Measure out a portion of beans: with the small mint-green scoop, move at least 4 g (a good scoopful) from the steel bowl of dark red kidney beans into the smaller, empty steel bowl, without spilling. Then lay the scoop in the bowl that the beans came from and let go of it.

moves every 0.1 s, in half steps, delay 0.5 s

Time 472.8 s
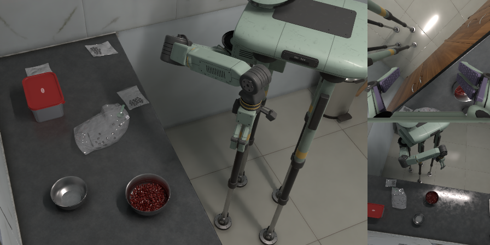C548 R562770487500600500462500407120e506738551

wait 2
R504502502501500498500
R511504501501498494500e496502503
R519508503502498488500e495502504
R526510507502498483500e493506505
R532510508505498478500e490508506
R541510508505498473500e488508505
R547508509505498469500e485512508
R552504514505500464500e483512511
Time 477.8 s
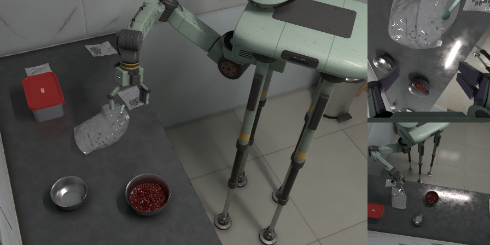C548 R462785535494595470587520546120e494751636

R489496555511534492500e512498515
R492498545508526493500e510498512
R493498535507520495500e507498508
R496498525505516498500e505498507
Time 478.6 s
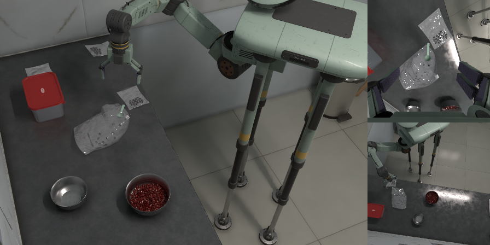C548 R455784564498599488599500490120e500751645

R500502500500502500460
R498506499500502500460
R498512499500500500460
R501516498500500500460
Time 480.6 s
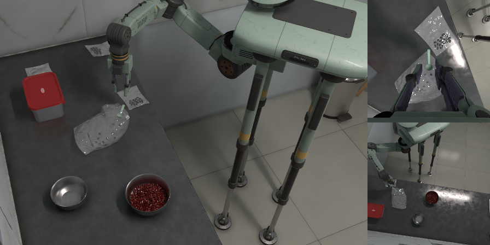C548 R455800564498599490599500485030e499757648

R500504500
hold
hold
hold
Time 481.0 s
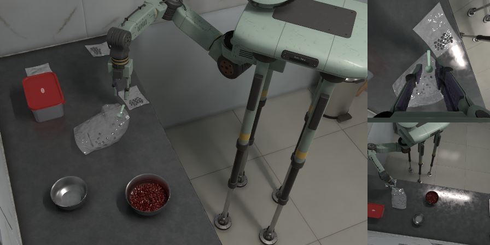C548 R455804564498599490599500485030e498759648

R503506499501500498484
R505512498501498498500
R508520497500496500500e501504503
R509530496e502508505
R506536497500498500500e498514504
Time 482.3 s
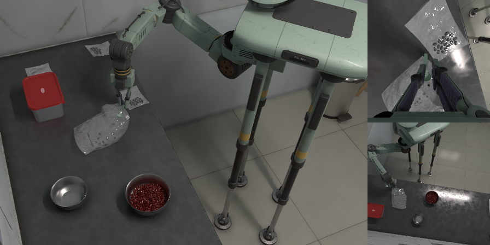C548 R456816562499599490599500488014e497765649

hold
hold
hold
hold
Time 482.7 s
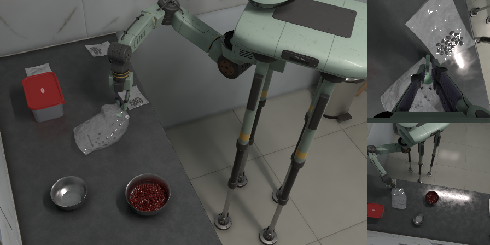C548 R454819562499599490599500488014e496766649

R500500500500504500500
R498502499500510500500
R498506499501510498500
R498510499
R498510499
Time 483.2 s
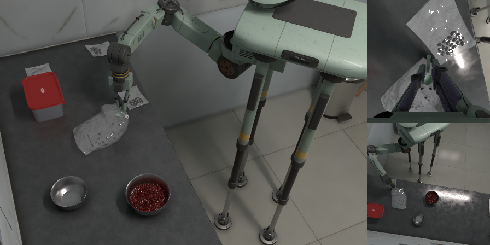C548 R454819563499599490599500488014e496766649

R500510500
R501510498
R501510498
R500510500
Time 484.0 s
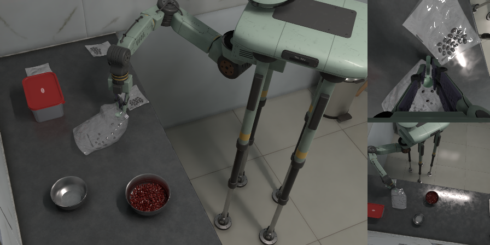C548 R454822562499600490598499483014e495767648

hold
hold
hold
hold
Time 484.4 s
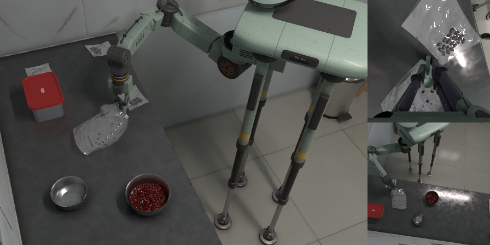C548 R454822562500600490598499483014e495767648

R499500502498510499500
R500500500498520499496
R500500500500514500500
hold
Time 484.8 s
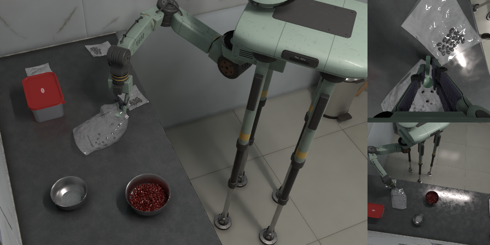C548 R454822562499600490598499483014e495767648

hold
R500502500500500500497
hold
R500500500500500500497
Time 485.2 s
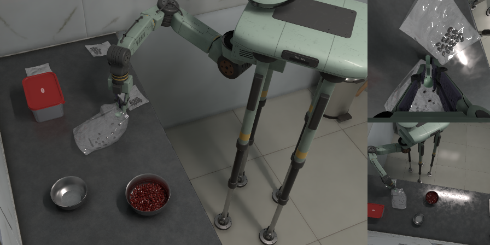C548 R454822562499599490597498474012e496767649

hold
hold
hold
hold
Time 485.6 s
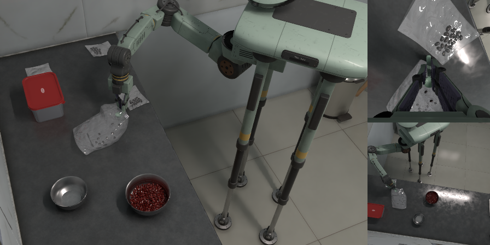C548 R454822562499599490596499474009e496767649

hold
hold
R502494501
R504486502
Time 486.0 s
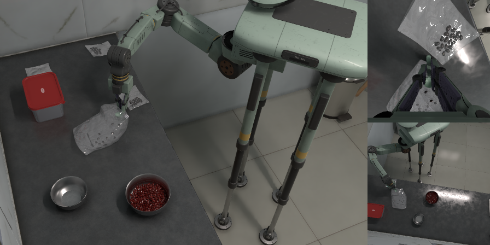C548 R454822562499599490596499474008e496767649

R506478510
R509474518
R517468524e521482520
R523460530e526478523
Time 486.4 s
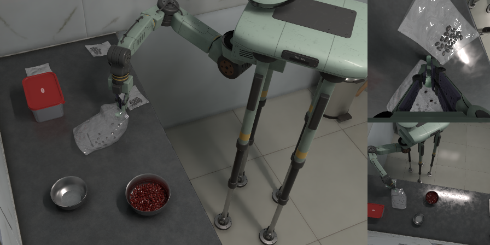C548 R454822562499599490596499474008e496767649

R521456529e526480523
R515460524e519484515
R509478514e511490508
R504492505
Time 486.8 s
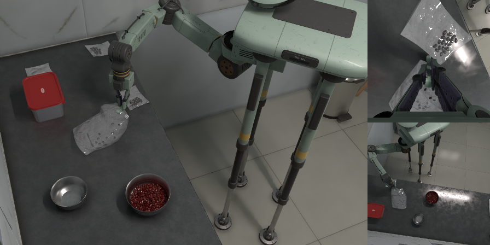C548 R456816565499599490596499473008e499764652

hold
hold
R499494497
R501486494504498502500
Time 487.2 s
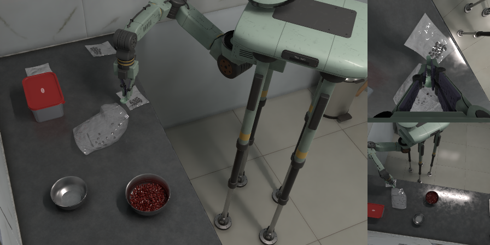C548 R460808571498599490596499474008e503761655

R501476485506494501500
R501470476505488498500
R499468463507482499500
R496470451507478499500
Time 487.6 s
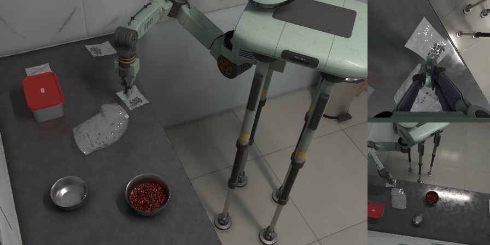C548 R460807571499599490596499474008e503760655

R495476436508474497500e464476431
R494486429509470500500e463480424
R493494424508466502500e461490419
R492500421508464502500e463496415
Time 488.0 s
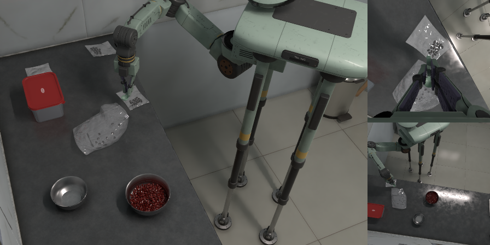C548 R460802567499600494598499480008e499756649

R492502417508464502500e467498413
R494500413508464502500e473496409
R494500413505464503500e479498410
R495500411505464503500e483502408
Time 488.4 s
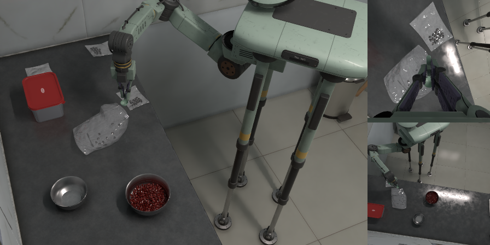C548 R459797552500600500600500501008e491753632

R495500411507464504500e488502406
R495500410506464505500e495502407
R494500413503464506500e500504410
R493500415503464506500e505504412
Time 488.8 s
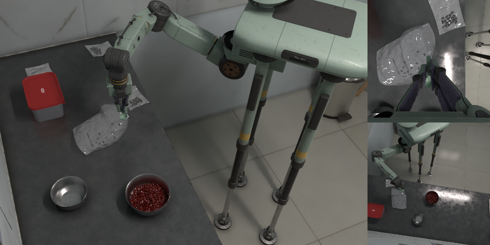C548 R457797534499600507596499529008e485752612

R495502411505464507500e510506408
R495502411505464507500e516506409
R497502406503464506500e522508406
R498502404503464506500e530508408
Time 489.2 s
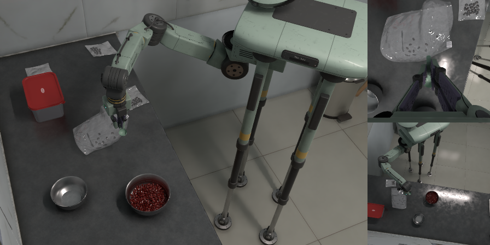C548 R456797514494599511584499554008e483753591

R503504412503466508500
R513504419502470510500
R526504430502476510500
R541506435503480508500
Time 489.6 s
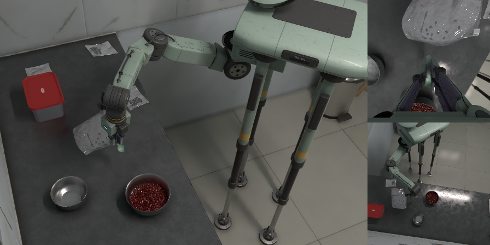C548 R455797494487598513566499575008e487754569

R551508446503486508500
R557508455503492508500e525494470
R560506468501496507500
R551502480500500504500
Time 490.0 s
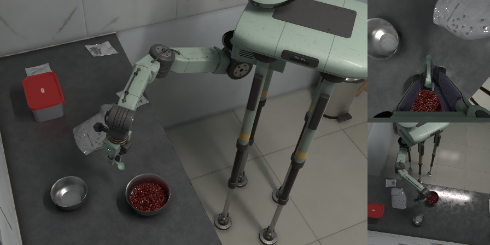C548 R457798475480597512546499589008e494756552

R537502486501500503500
R520502492
R509502496
R503500499
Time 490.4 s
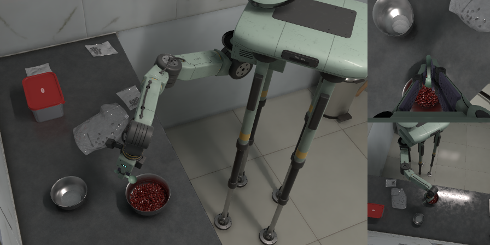C548 R469799464473596512538499593008e499756545

hold
R500500500
R500500500499500502497
R500502500502500505500
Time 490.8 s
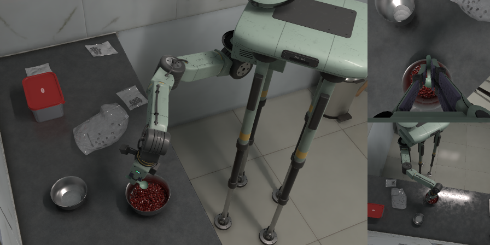C548 R476800461471595512538499593008e501756543

R499504497503500511500
R500506496507500517500
R500506496510500523500
R499508493510500528500
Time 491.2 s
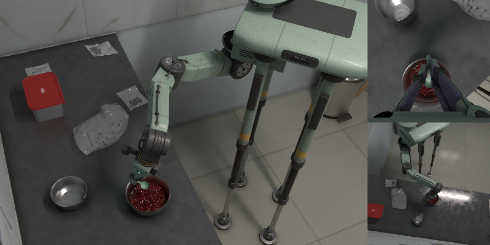C548 R476800461471595512538500593008e501756543

R500510491511500531500
R502510492513500532500e528500472
R502510492511500531500e528500472
R502510492510500528500e525506475
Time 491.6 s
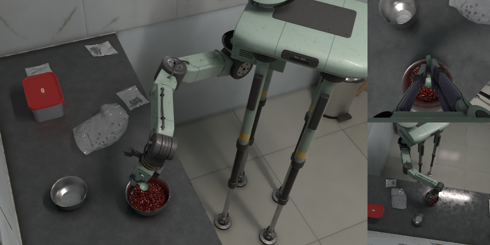C548 R476801461459590517538500593008e503756540

R503512495511500526500
R503510495509500521500
R502506496507500513500
R501502498502500505500
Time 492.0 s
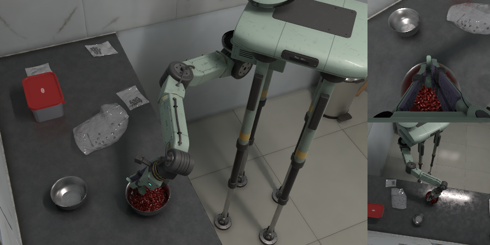C548 R476803459440576524538501592008e509756535

hold
hold
R498504499501500503500
R499510497504500505500
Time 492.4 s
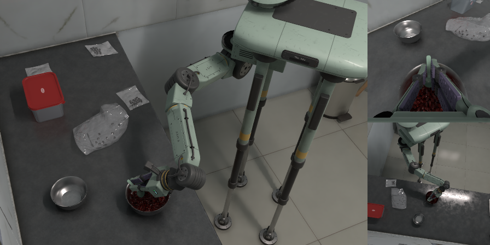C548 R476805458429564529538500593008e513759530

R504520497505500507500
R508526497504500509500
R514524496504500509500
R518520491503500508500
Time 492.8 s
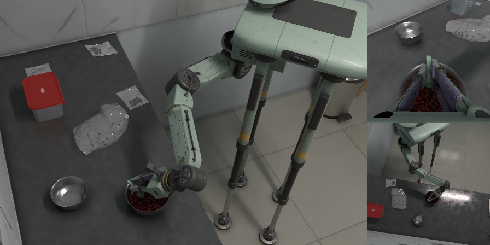C548 R476805458428563529538501593008e513759530

R522516489501498503500
R524510488499498497500
R526504489497500492500
R526502489495500488500e509492496
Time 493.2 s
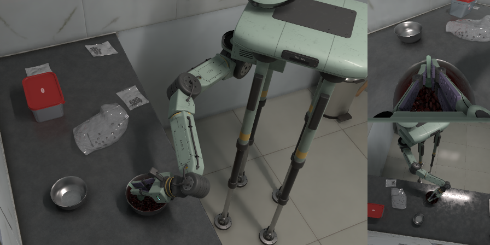C548 R478810457425558531538500592008e515763527

R521502491493500483500
R514502494491500479500
R508504497488500471500
R503504499488500467500
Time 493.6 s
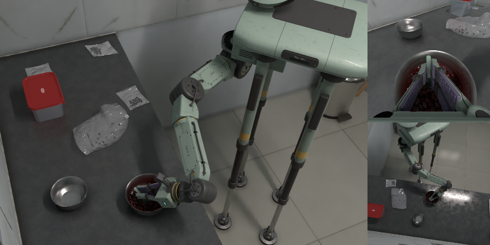C548 R483812454425559530537500593008e517764525

R497504501486500466500
R497504501485500465500
R497504501486500463500
R495504502487500464500
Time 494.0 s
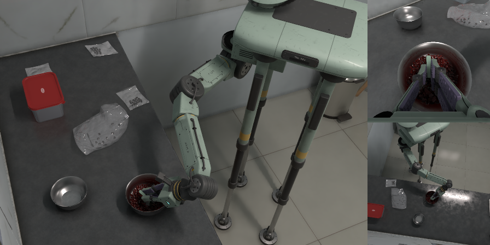C548 R487813453436572526537500593008e515763527

R495504502486500466500e469504529
R496504503485500465500
R499500502485500468500
R497498501484500469500
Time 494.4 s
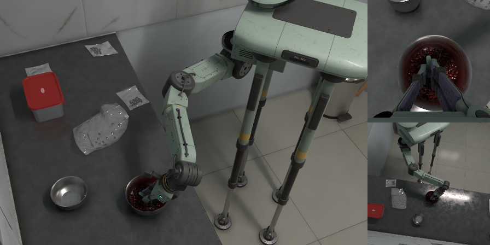C548 R486814453457589517537500593008e507763533

R498490499482500482500
R497482501480500494500
R498474504479500509500e472480544
R497470505478500520500e476468551
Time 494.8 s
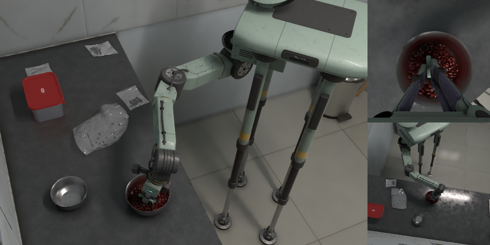C548 R486814454482598507537500593008e501765539

R497466505477500526500
R497466505477500526500
R499470506481500524500
R499476506483502520500
